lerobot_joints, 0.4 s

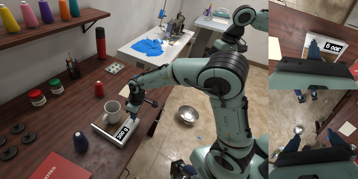R joints -39 21 12 76 -23 94 50, 295 40 327, 0 0 -100, 0 100 0, 94. L joints 25 5 -13 112 -13 45 19, 238 443 80, 0 0 -100, -77 64 0, 0. Torso joints 292. Camera -158 594 662, 69 -24 -68, -24 -97 9
{"right_j1.pos": -39.3, "right_j2.pos": 21.1, "right_j3.pos": 12.3, "right_j4.pos": 76.3, "right_j5.pos": -23.1, "right_j6.pos": 93.8, "right_j7.pos": 50.4, "right_grip.pos": 100, "left_j1.pos": 25.2, "left_j2.pos": 5.2, "left_j3.pos": -12.6, "left_j4.pos": 111.6, "left_j5.pos": -13.4, "left_j6.pos": 45.3, "left_j7.pos": 19.0, "left_grip.pos": 0, "t1.pos": 291.9}

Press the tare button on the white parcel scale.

{"right_j1.pos": -39.3, "right_j2.pos": 21.1, "right_j3.pos": 12.3, "right_j4.pos": 76.3, "right_j5.pos": -23.1, "right_j6.pos": 93.8, "right_j7.pos": 50.4, "right_grip.pos": 100, "left_j1.pos": 25.2, "left_j2.pos": 6.6, "left_j3.pos": -13.2, "left_j4.pos": 112.0, "left_j5.pos": -13.0, "left_j6.pos": 43.5, "left_j7.pos": 23.6, "left_grip.pos": 0, "t1.pos": 291.9}
